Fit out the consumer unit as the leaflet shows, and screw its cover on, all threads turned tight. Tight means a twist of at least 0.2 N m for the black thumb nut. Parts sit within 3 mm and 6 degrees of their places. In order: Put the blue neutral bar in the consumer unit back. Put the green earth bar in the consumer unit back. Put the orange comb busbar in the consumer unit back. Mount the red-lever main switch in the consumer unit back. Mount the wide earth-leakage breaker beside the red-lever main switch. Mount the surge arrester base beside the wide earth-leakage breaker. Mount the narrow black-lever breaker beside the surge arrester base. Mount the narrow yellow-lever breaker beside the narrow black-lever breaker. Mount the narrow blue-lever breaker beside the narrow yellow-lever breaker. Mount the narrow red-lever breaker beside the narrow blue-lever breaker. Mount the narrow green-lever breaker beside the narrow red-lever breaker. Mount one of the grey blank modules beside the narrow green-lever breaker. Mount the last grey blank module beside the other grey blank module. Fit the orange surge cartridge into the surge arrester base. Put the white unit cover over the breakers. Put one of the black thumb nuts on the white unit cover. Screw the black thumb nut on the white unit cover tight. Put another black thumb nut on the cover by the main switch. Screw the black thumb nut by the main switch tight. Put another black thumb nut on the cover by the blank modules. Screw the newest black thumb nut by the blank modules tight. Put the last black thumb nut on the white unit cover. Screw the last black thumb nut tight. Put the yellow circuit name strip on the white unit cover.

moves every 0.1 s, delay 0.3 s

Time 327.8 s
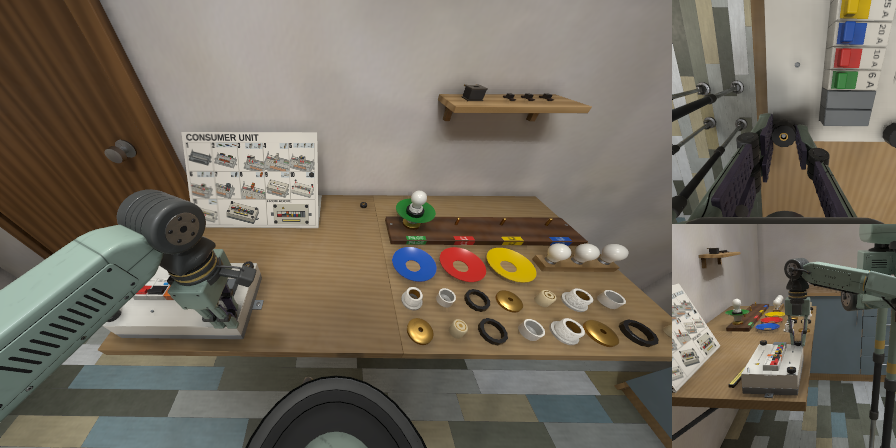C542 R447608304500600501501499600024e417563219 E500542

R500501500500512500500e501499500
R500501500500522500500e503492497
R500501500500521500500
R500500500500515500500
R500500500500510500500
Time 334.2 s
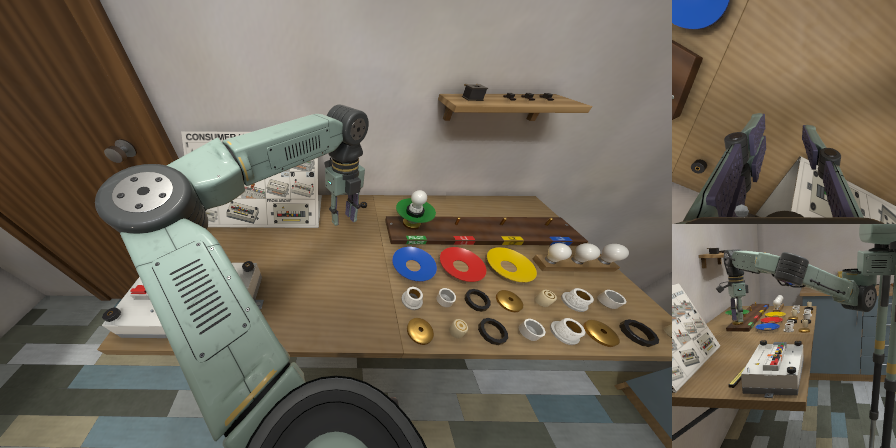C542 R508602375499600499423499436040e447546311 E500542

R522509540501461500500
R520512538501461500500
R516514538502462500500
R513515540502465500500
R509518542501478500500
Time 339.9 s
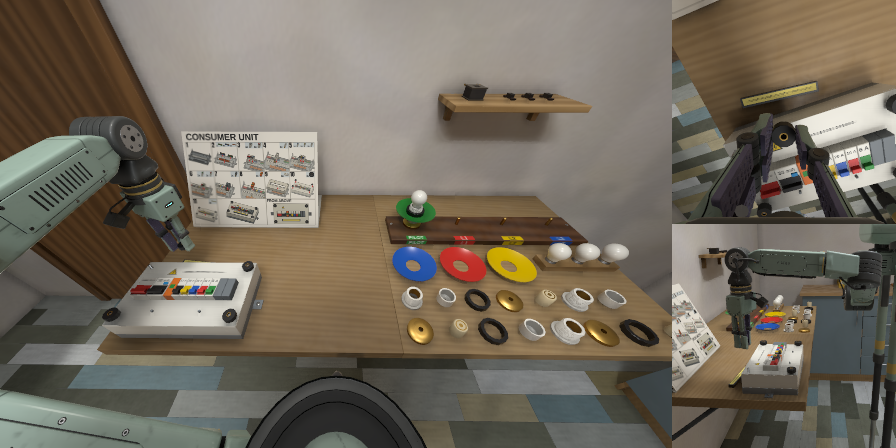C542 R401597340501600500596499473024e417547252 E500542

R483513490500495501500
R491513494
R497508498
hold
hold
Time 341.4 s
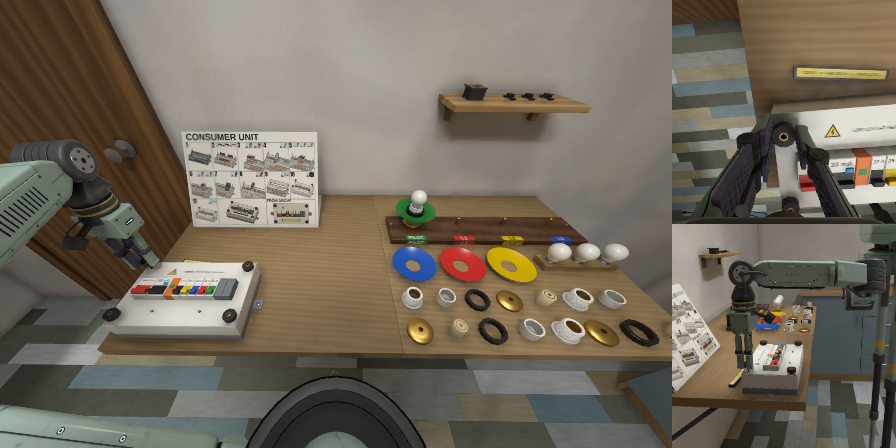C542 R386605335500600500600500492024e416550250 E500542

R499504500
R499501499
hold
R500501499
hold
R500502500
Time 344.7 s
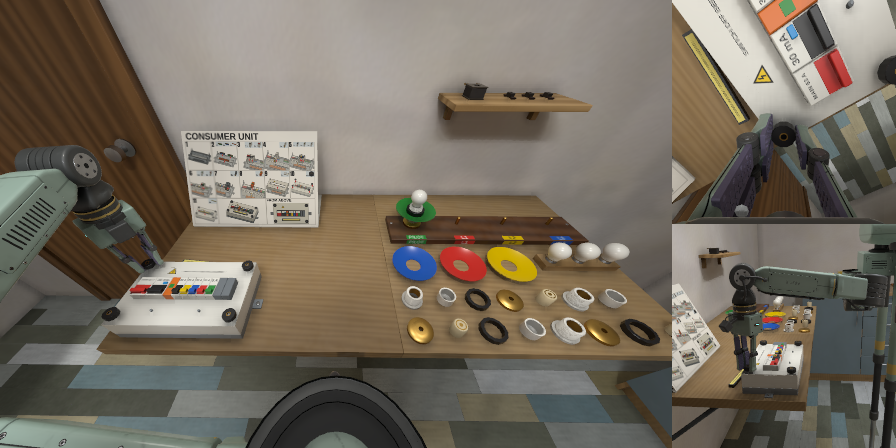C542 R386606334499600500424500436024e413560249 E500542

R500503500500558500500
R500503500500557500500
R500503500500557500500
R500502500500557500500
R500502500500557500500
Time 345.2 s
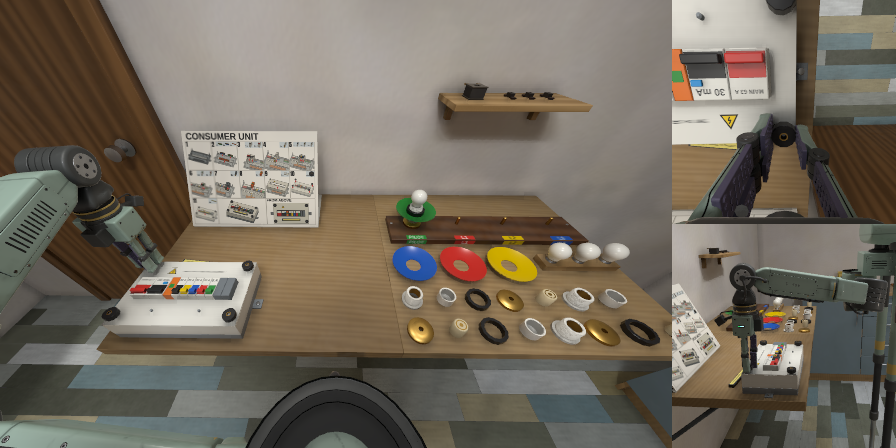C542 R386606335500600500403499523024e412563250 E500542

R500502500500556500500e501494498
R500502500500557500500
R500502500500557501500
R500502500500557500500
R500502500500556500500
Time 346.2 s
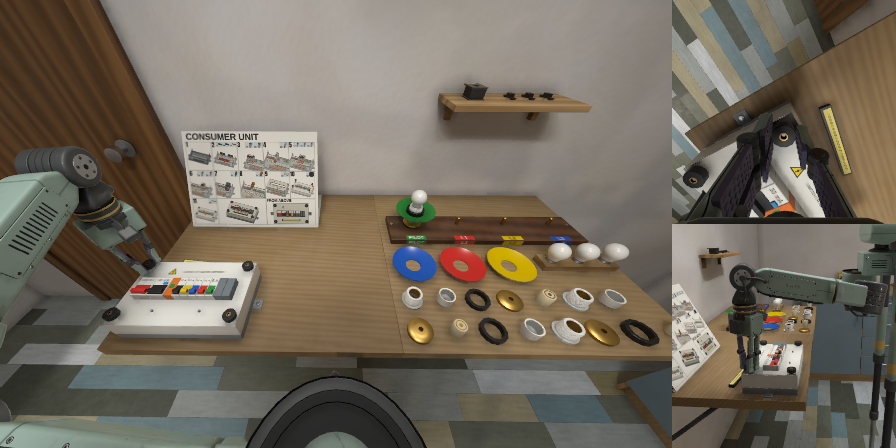C542 R386607335500600500566500575024e412565250 E500542

hold
hold
R500502500500500500515
R500502500500500500510
hold
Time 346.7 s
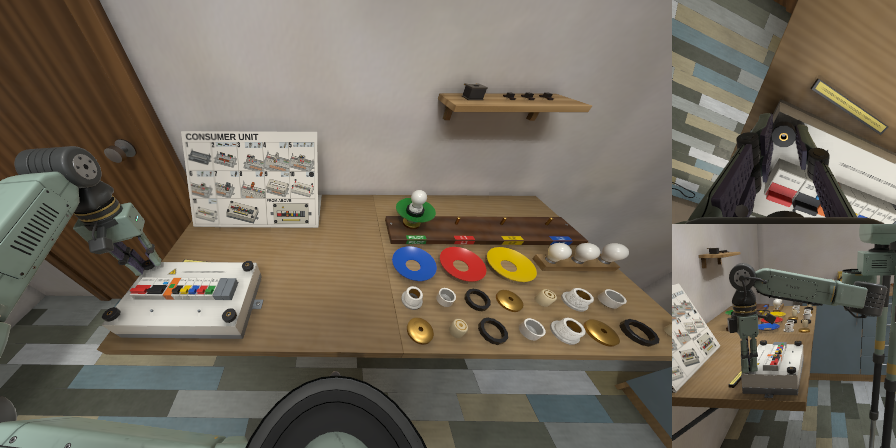C542 R386607335500600500590499543024e412565250 E500542

R499502500500499500500
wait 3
R500500500
R500500500500496500500
R500500500500477500500
R500500500500457500500
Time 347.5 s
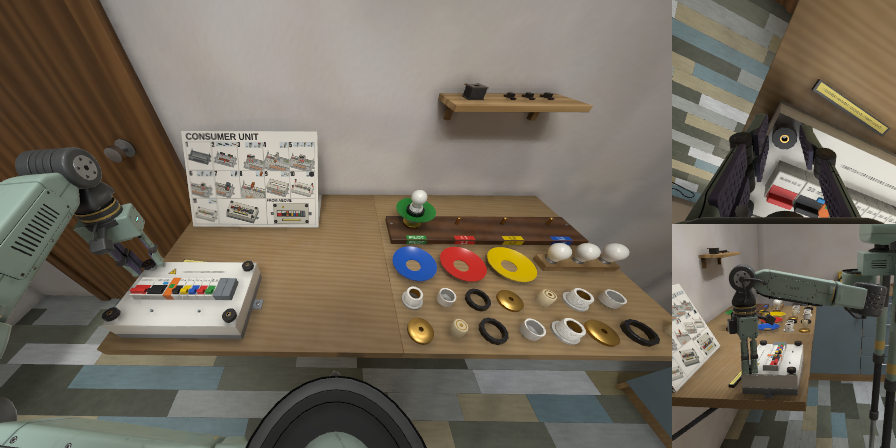C542 R386607335500600500590499543034e412565250 E500542

R500499499500446500500
R500500500500445500500
R500500500500443500500
R500500500500443500500
R500500500500443500500
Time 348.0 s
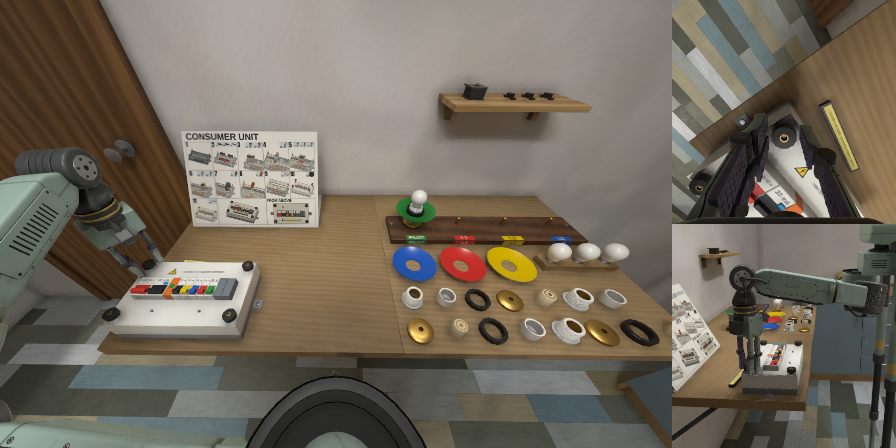C542 R386607335500600500529500596034e412564250 E500542

R500500500500444500500
R500500500500443500500
R500500500500444500500
R500500500500444500500
R500500500500444500500
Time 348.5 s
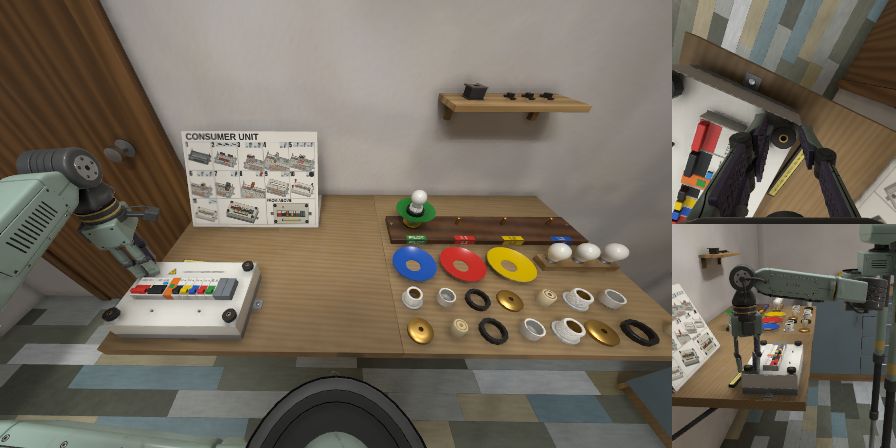C542 R386607335500600500440500580034e413561249 E500542

R500500500500444500500
R500500500500445500500
R500500500500444500500
R500500500500443500500
R500500500500444500500
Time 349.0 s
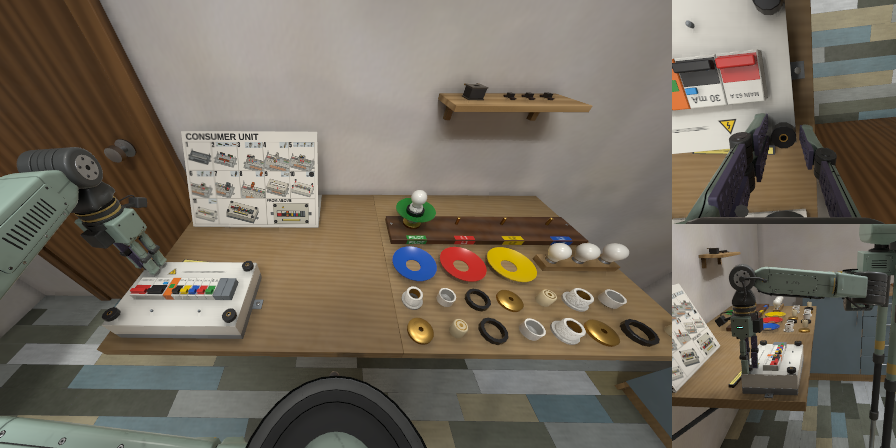C542 R386607334500600500400500491034e414557249 E500542

R500500500500445501500
R500500500500444500500e501495499
R500500499500444500500
R500500500500444500500
R501500500500443500500
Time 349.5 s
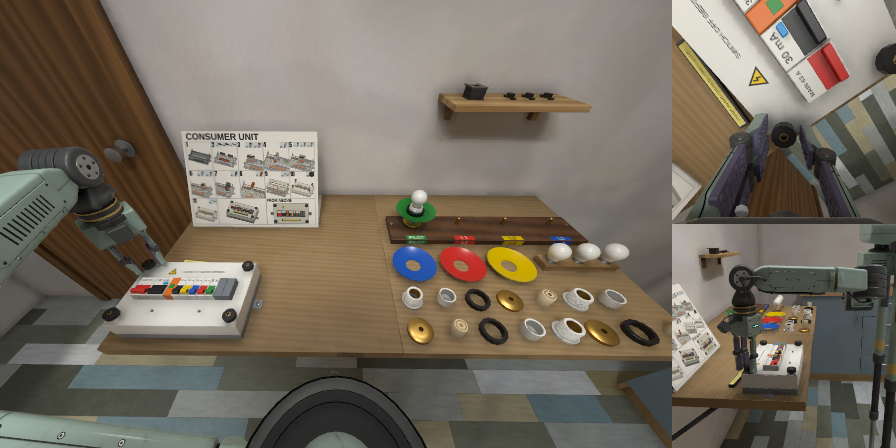C542 R386608334500600499457499410034e414554249 E500542

R501500500500443500500
R500499500500443500500
R500499500500444500500
R500500500500443500500e500501500
R500500500500444500500
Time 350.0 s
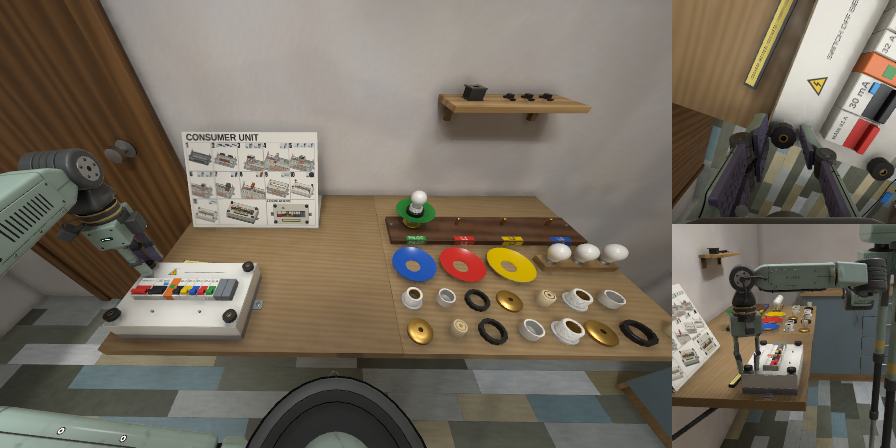C542 R386608334500600500563500423034e416549249 E500542

R499500500500447500500e501499500
R500499500500467500500
R500500500500488500500
hold
R500500500500500500466
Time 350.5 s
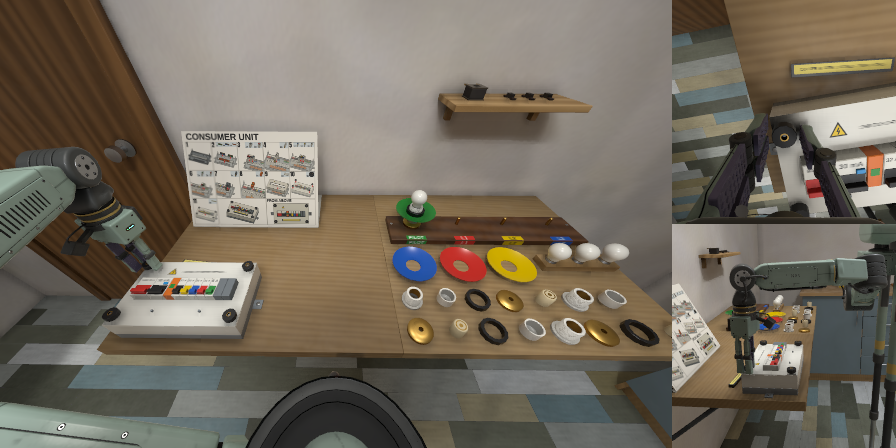C542 R386607334501600500600499491034e417547249 E500542

hold
hold
hold
hold
hold
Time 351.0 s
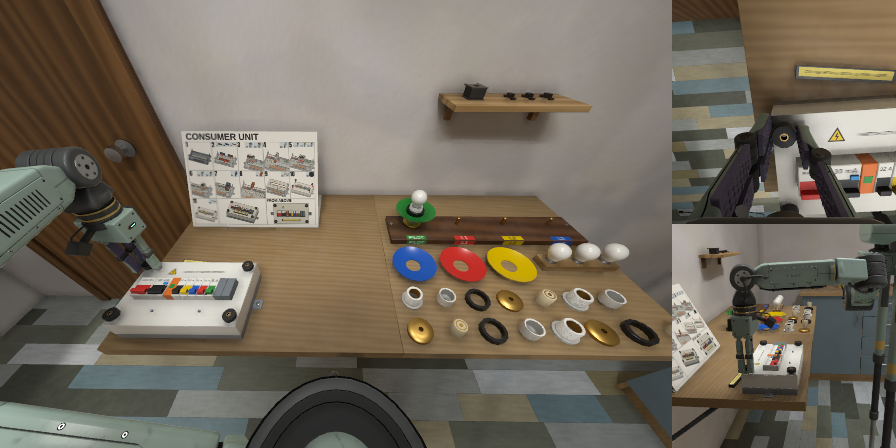C542 R386607334501600500600499493025e417547249 E500542

R500500500500504500500
R500500500500523500500
R500500500500543500500
R500500500500554500500
R500500500500557500500
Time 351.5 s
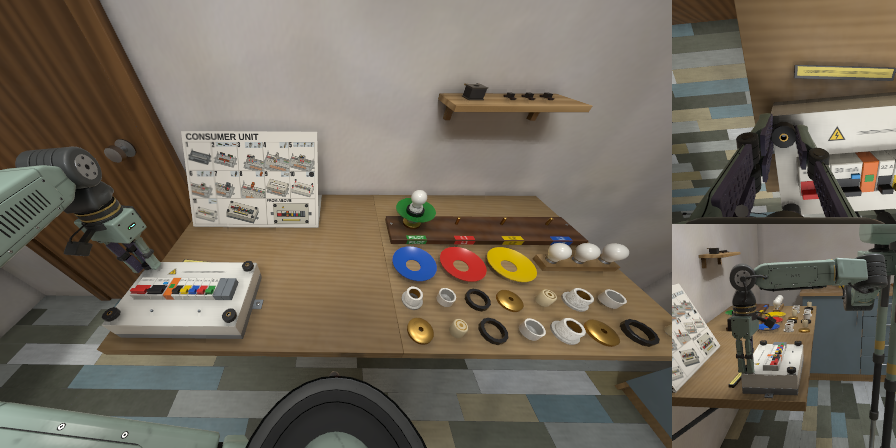C542 R386607334501600500598499480024e416548249 E500542

R500500500500556500500
R500500500500557500500
R500500500500556500500
R500501500500557500500
R500501500500557500500
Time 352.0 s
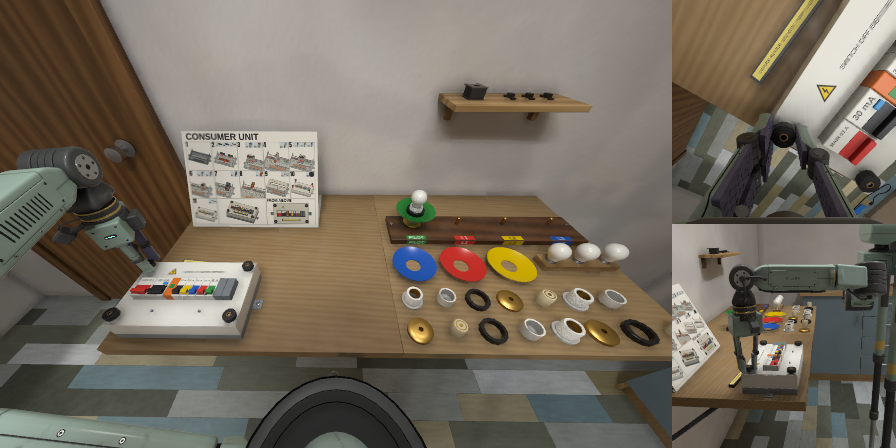C542 R386607334500600499525499403024e415553249 E500542

R500501500500557500500
R500500500500555500500
R500500500500556499500
R500500500500557500500
R500500500500556500500
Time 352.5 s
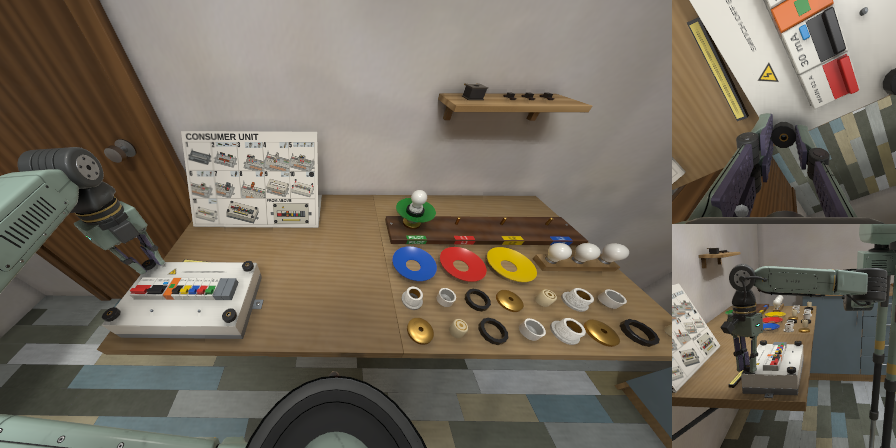C542 R386607334499600500438499422024e414557249 E500542

R500500500500557500500
R500500500500557500500
R500500500500556500500
R500500500500556500500
R500500500500556500500
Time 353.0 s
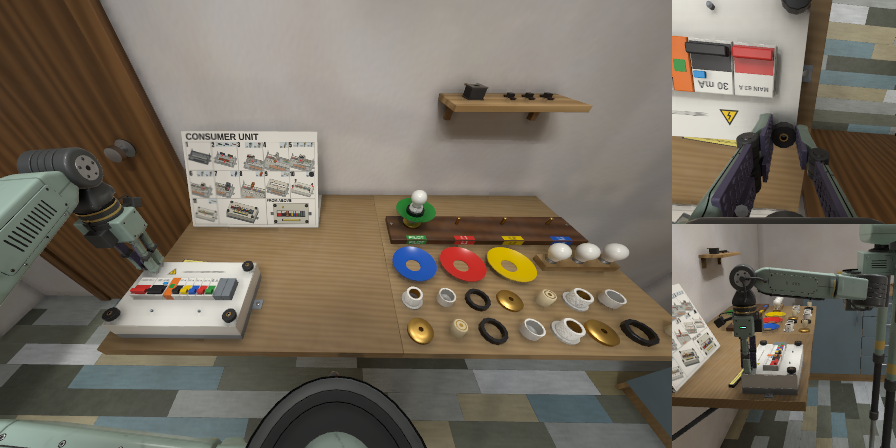C542 R386607334499600500401499513024e413560249 E500542

R500500500500557500500
R500500500500556500500
R500500500500556500500
R500500500500556500500
R500500499500555500500
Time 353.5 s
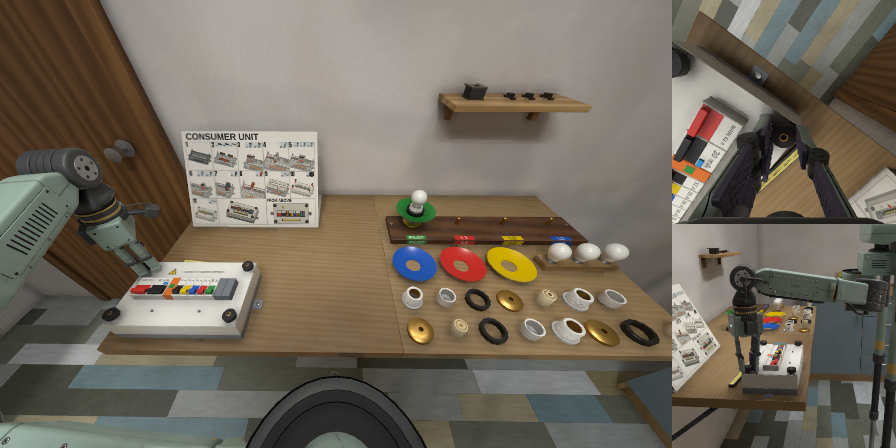C542 R386607335500600501470499595024e412563249 E500542

R500500499500556500500e501496499
R499500499500556500500
R499500499500556500500
R500500500500553500500
R500500500500533500500
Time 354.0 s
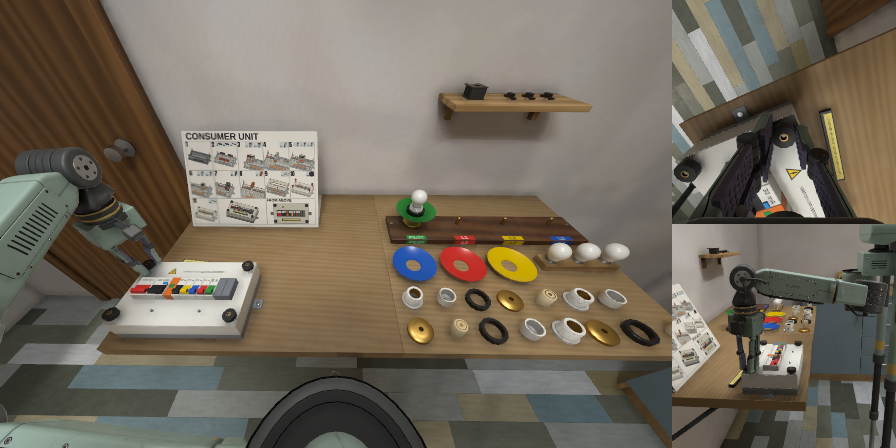C542 R386607335501600500558499582024e412563249 E500542

hold
R500500500500502500500
hold
R500500500500500500515
R500500500500500500510
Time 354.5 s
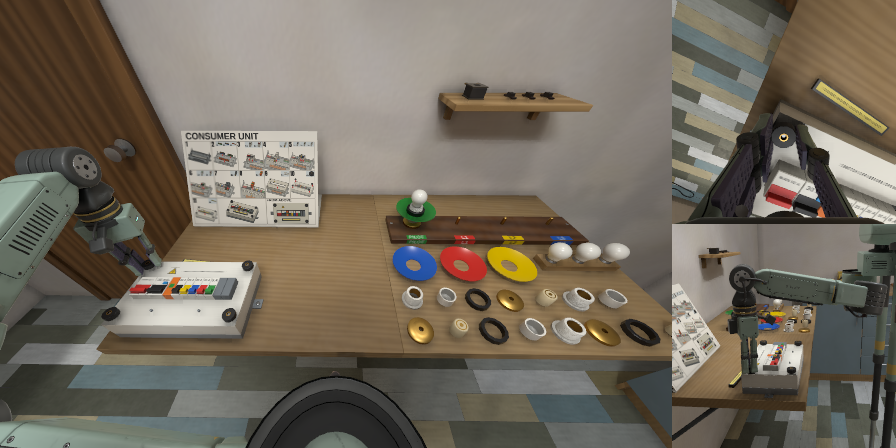C542 R386607335501600500590499543024e412564250 E500542

hold
hold
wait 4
R500500500500496500500
R500500500500477500500
R500500500500456500500
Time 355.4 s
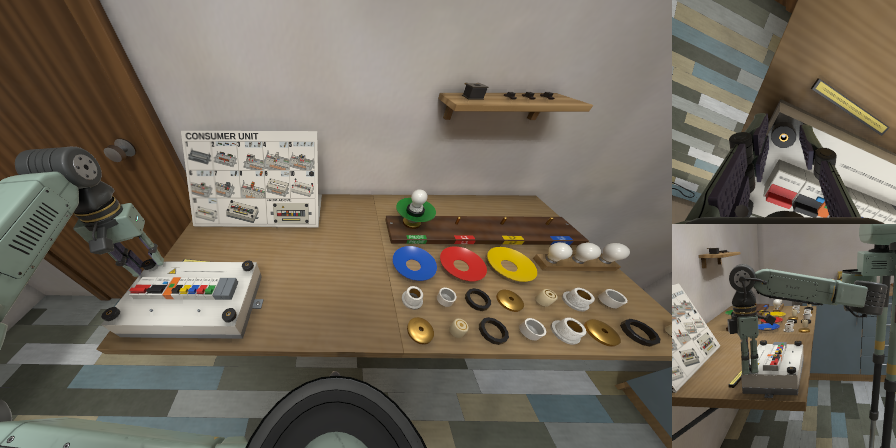C542 R386607335501600500590499544034e412564250 E500542

R500500500500446500500
R500500500500445500500
R499499500500444500500
R499499500500444500500
R500500500500444500500
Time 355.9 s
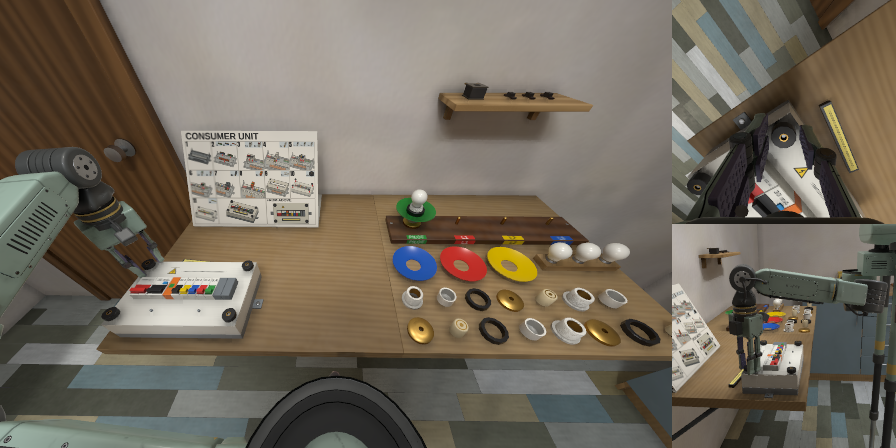C542 R386607335500600500538500592034e412562249 E500542

R500500500500444500500
R500500500500444500500
R500500500500443500500
R501500500500444500500
R501500500500445500500
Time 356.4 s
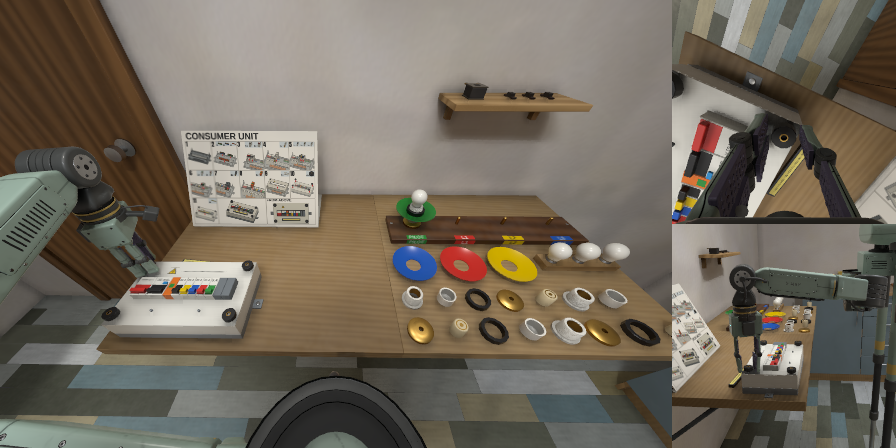C542 R386607335500600500432500573034e413559249 E500542

R500500500500444500500
R500499500500445500500
R500500500500444500500
R500500500500443500500
R500500500500445500500
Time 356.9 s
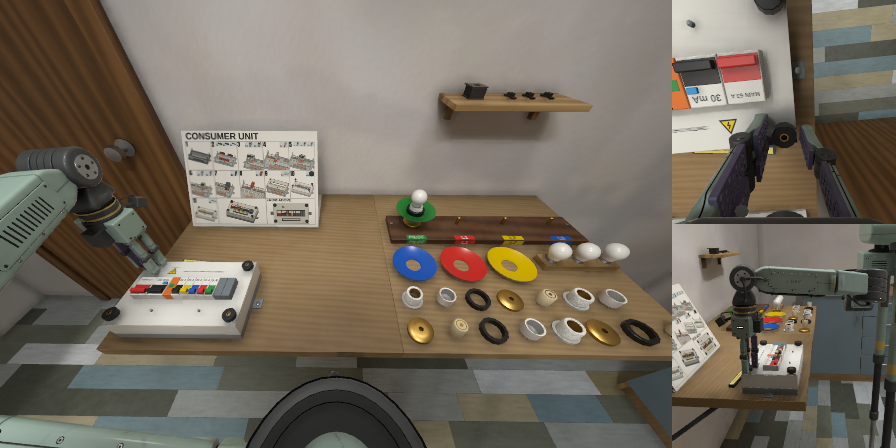C542 R386607334500600500400500491034e414555249 E500542

R499499500500444500500
R500499500500443500500
R500500500500444500500
R500500500500445500500
R500500500500445500500e500498501
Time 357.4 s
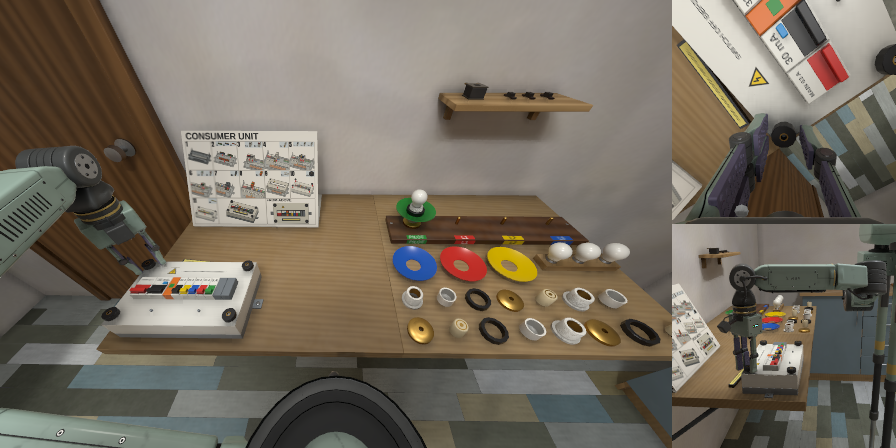C542 R386607334500600500467500406034e416550249 E500542

R500500500500443500500
R499501500500444500500e500498501
R500500500500443500500e498503500
R500500500500444500500
R500501500500443500500
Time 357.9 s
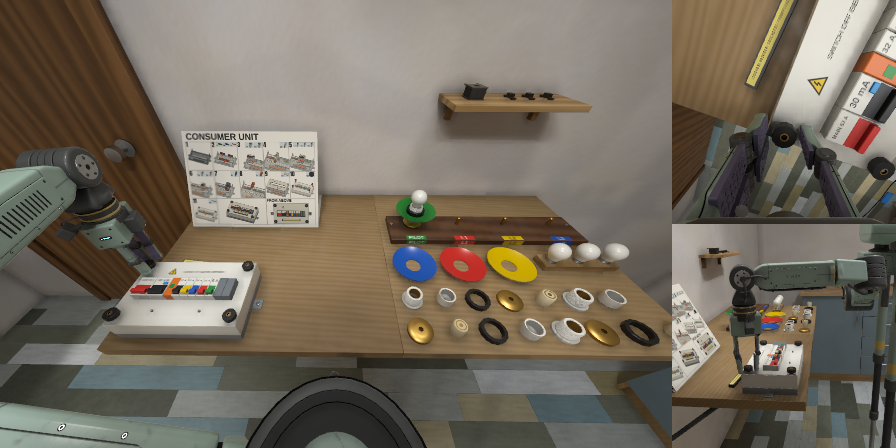C542 R386607334500600500555500416034e417548250 E500542

R500500500500447500500
R500499501500467500500
R500500500
hold
R500500500500500500466
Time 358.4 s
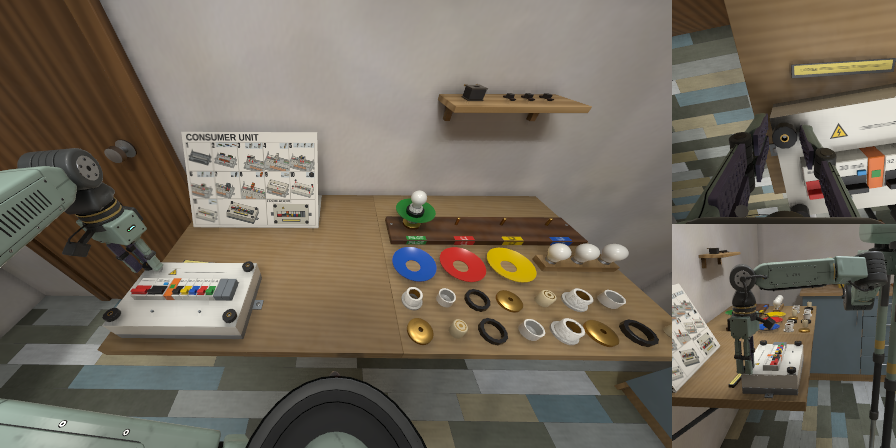C542 R386608335500600500600500493034e417546250 E500542

hold
hold
hold
hold
hold
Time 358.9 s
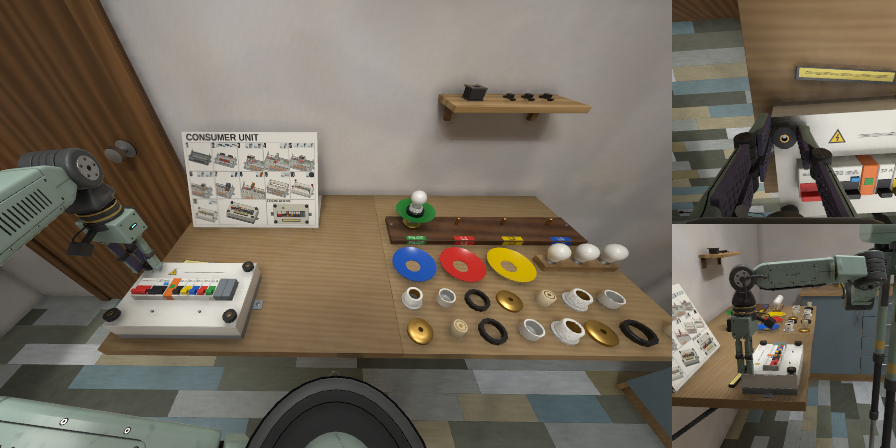C542 R386608335500600500600500493025e417546250 E500542

R499500500500504500500
R499500500500523500500
R500500500500544500500
R500500500500554500500e495514498
R499500500500557500500
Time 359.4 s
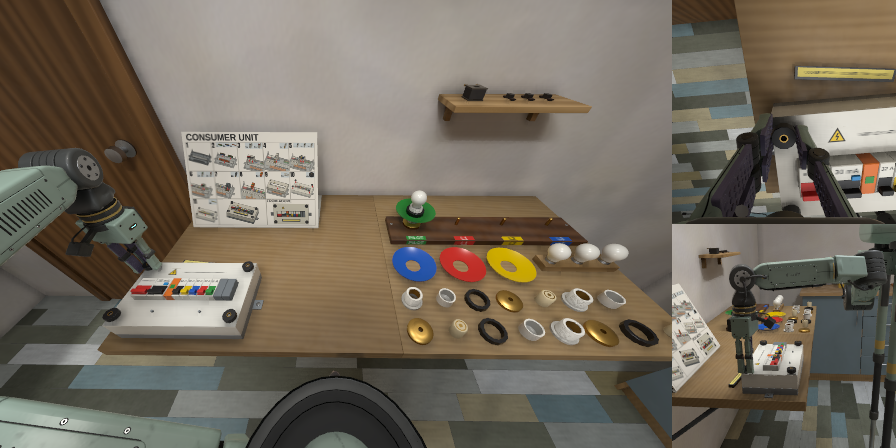C542 R386608335501600500598499479024e417546250 E500542

R499500500500557500500
R499499500500557500500
R499499500500555500500
R499499501500556500500
R499499501500556500500
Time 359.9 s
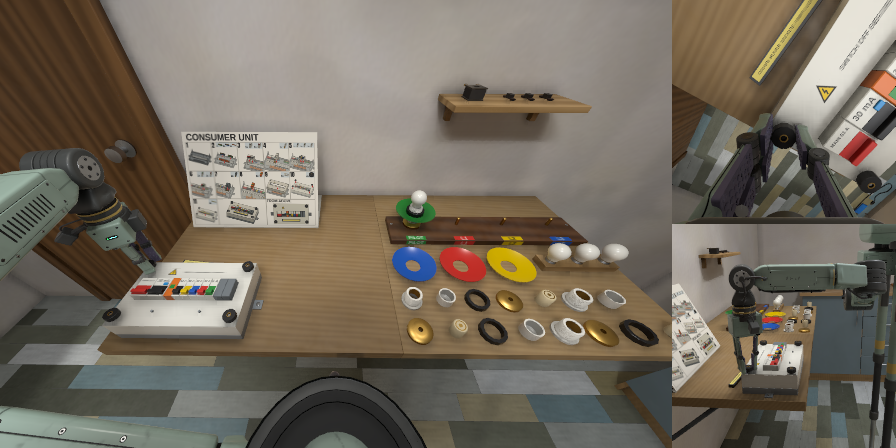C542 R386608334500600499535499406024e415552249 E500542

R499499501500557500500
R499499501501556500500
R499499501501557500500
R499499501501557500500
R499499501500557500500
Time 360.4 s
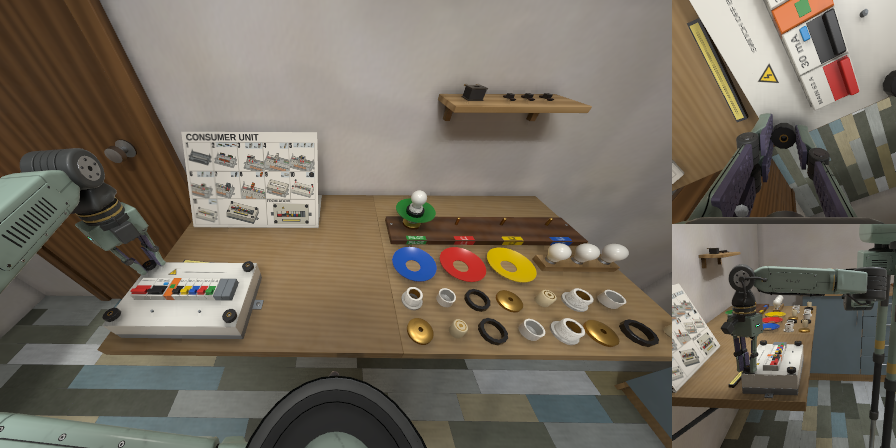C542 R386608334500600499430499428024e414556249 E500542

R499499501500557500500
R500499501501555500500
R500498501501557500500
R500498501500557500500
R500498501500557500500
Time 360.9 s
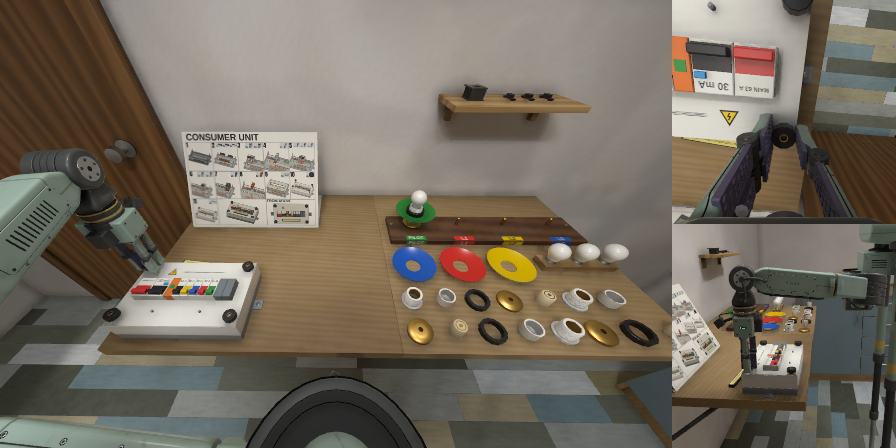C542 R386608334499600500402499522024e413560249 E500542

R500499500500556500500
R500499500500557500500
R500499500500556499500
R500499500500557499500
R501499500500556500500
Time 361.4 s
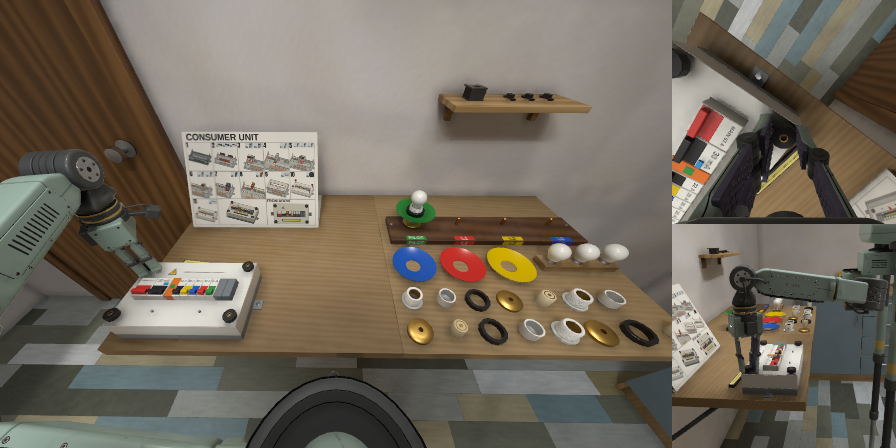C542 R386608334499600500460499591024e412563249 E500542

R501498500500557500500
R501498500500556500500
R500498500500556500500
R500499499500552500500
R500498499500534500500
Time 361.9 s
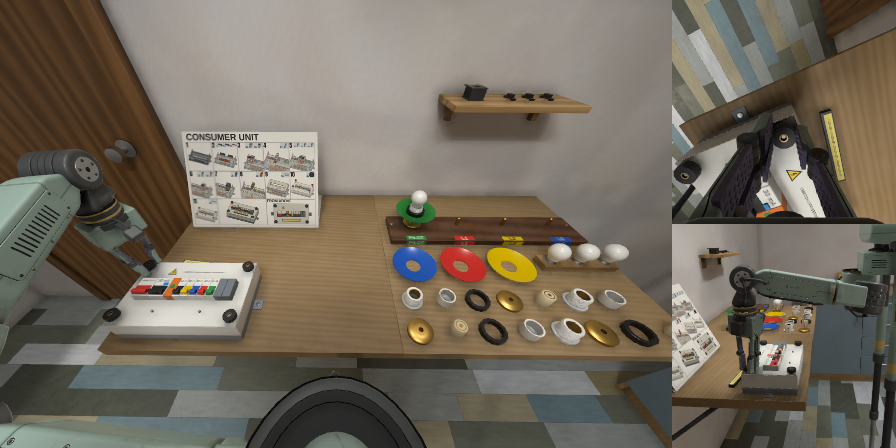C542 R386608335500600501558499582024e412565249 E500542

hold
R500498499500502500500
hold
R500498499500500500515
R500498499500500500510
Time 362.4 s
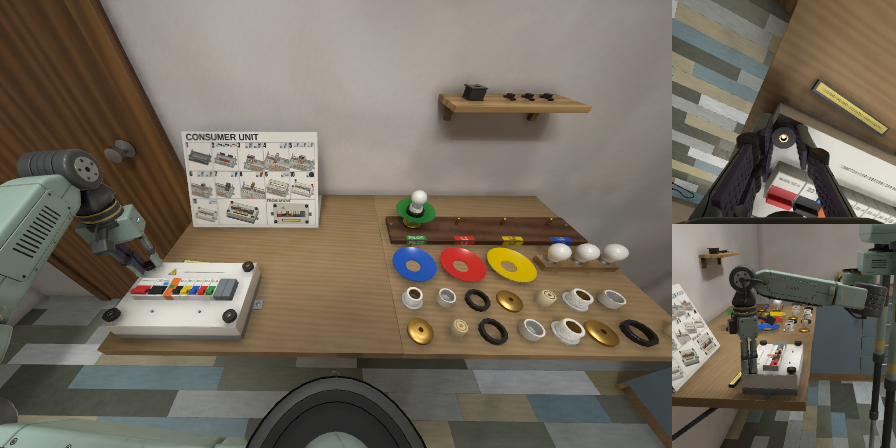C542 R386608335500600500590499543024e412566250 E500542

R500499500
hold
R500501500500496500500
R500501500500477500500
R500500500500456500500e501492499
